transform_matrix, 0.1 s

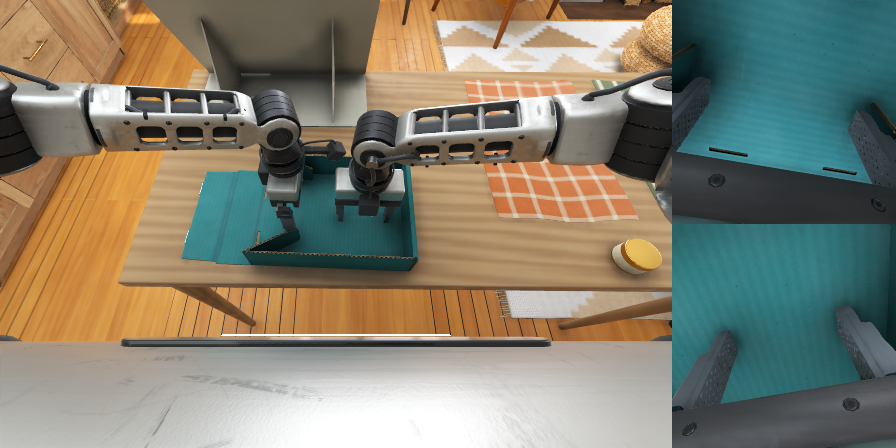R 380 -55 15, 0 0 -100, -3 -100 0, 79. L 405 82 25, 0 0 -100, -100 4 0, 110. Base. Head 0 63. Camera 101 0 523, 45 0 -89, 0 -100 0
right matrix: 0.999 -0.035 -0.002 0.380 -0.035 -0.999 -0.001 -0.055 -0.002 0.001 -1.000 0.015; gripper: 0.079
left matrix: -0.041 -0.999 -0.004 0.405 -0.999 0.041 -0.002 0.082 0.002 0.004 -1.000 0.025; gripper: 0.110
base: 0.000 0.000 0.000
head: 0.000 1.100

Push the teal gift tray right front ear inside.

right matrix: 0.999 -0.036 -0.001 0.381 -0.036 -0.999 -0.004 -0.055 -0.001 0.004 -1.000 0.007; gripper: 0.080
left matrix: -0.040 -0.999 -0.005 0.408 -0.999 0.040 -0.002 0.082 0.002 0.005 -1.000 0.024
head: 0.002 1.099
